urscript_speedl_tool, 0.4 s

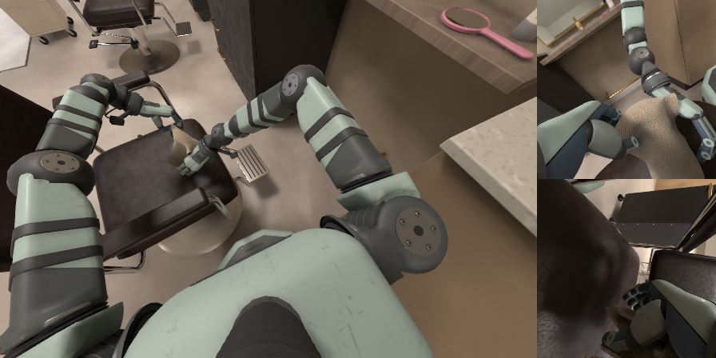R -285 584 339, -58 74 34, -50 0 -86, 56, tips 12 5 104, 18 74 105, 3 74 105, -11 74 102. L -311 476 400, 16 96 -24, -85 2 -52, 9, tips 13 -29 104, 18 -51 106, 4 -50 105, -11 -47 103. Camera 631, 0 90 43, 100 0 0

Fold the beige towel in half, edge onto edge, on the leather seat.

speedl(in_tool([-0.011, -0.003, -0.020, -0.36, -0.01, -0.38]), a=5) # right
rq_move(78) # right
set_thumb([0.000, 0.000, 0.000]) # right
set_index([0.000, 0.000, 0.000]) # right
set_middle([0.000, 0.000, 0.000]) # right
set_ring([0.000, 0.000, 0.000]) # right
speedl(in_tool([0.000, 0.000, 0.000, 0.00, 0.00, 0.00]), a=5) # left
rq_move(254) # left
set_thumb([0.000, 0.000, 0.000]) # left
set_index([0.000, 0.000, 0.000]) # left
set_middle([0.000, 0.000, 0.000]) # left
set_ring([0.000, 0.000, 0.000]) # left
